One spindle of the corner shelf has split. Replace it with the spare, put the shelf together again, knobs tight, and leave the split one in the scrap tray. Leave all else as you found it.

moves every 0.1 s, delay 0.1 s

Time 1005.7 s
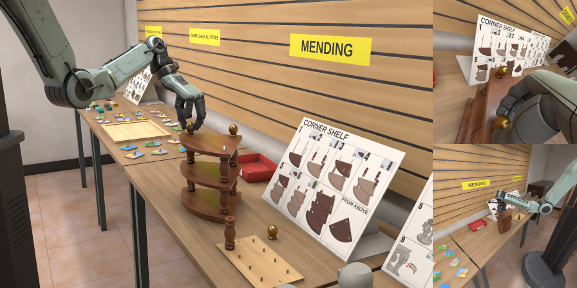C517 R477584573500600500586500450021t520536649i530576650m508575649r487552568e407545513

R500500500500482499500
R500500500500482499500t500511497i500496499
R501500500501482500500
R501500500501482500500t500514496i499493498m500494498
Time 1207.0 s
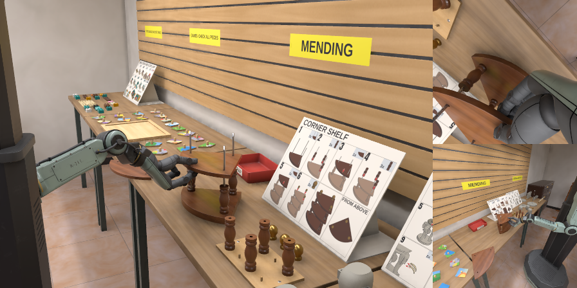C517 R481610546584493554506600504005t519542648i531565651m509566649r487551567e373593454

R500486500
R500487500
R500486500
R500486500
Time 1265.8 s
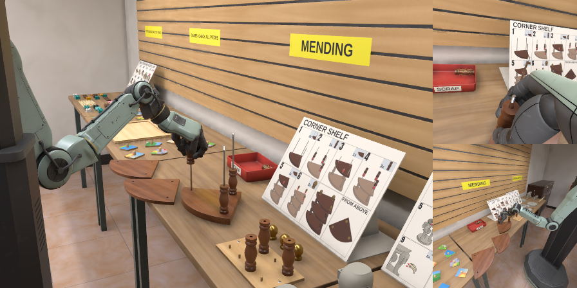C517 R477608574507591540599500484016t520538648i531571648m508575649r487551568e397588486

R500515500
R500514499
R500514499
R500514499t498517494m500489496
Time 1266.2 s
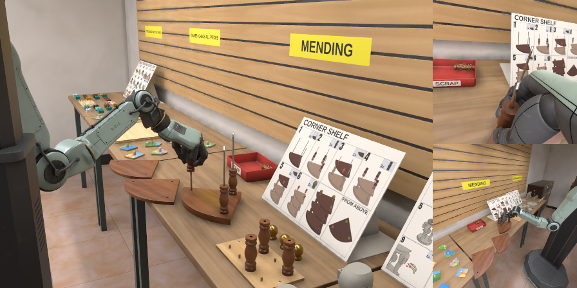C517 R478614574507591540599500484016t520538648i531571648m508575649r487551568e396589485

R500515499
R500515499
R500514499
R500514499t499518494m500488496
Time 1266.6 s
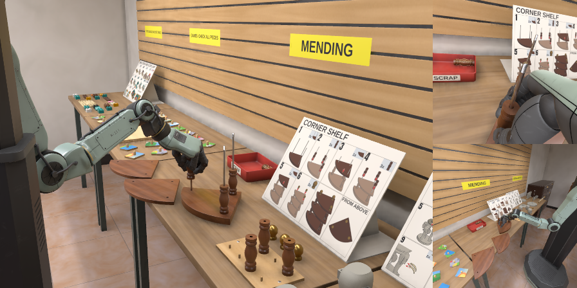C517 R477621574507591540599500484016t519538648i531571648m508575649r487551568e395589483

R500515499t499519494
R500515498i499497499
R500511498t499518494
R501509499
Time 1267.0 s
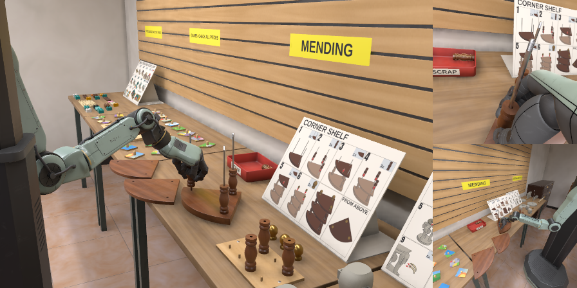C517 R477627574507591540599500484016t519538648i531571648m509575649r487551568e394590482

R501507499
R501506499
R500506499
R500505499
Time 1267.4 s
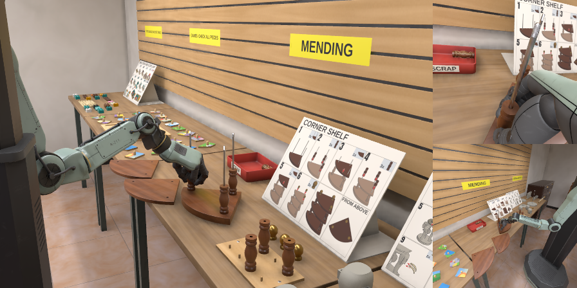C517 R478630574507591540599500484017t519538648i530571648m509575649r487551568e394590482

R500503499
hold
hold
Rt500509498i500499500m499494498
Rt500501500i500500501m500499500
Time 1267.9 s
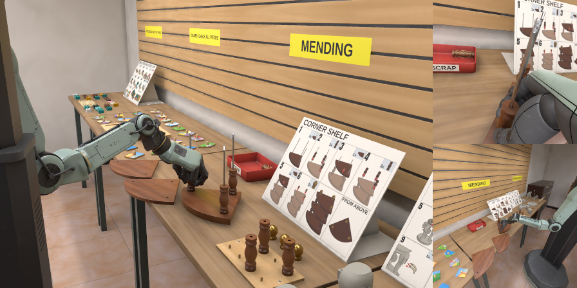C517 R478631574507591541599500484017t519538648i530571648m509575649r487551568e393590482

Rt500499500i500501500m500501500
hold
Rt499500499i500501499m500501499
Rt500500499i500502500m500501500
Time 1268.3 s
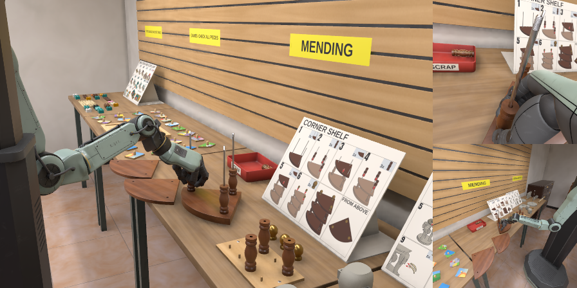C517 R478632573507591540599500483020t519536648i530573649m509577649r487551568e393590482

Rt500495500i500505500m500505500r500500501
Rt500490500i500510501m500509500r500498506
Rt500488500i500513501m500511500r500499506
Rt500492500i500510501r500499507
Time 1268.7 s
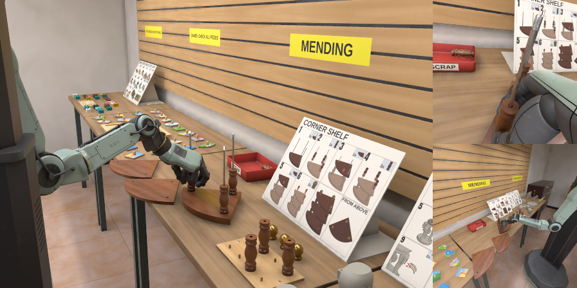C517 R478632573507591540599500483034t519529648i531580649m509584649r487550571e393590482

Ri500506501m499503501r500499506
Rt500499501r500499505
Ri500501500r500499503
hold
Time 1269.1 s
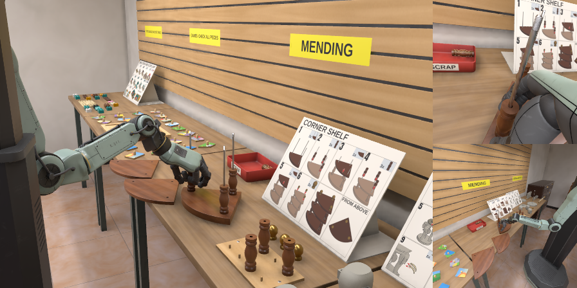C517 R478632573507591540599500483047t519523649i531589650m508589650r487549579e393590482

Rr500500501
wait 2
R499498496
R498497490
R498495485
R497493482
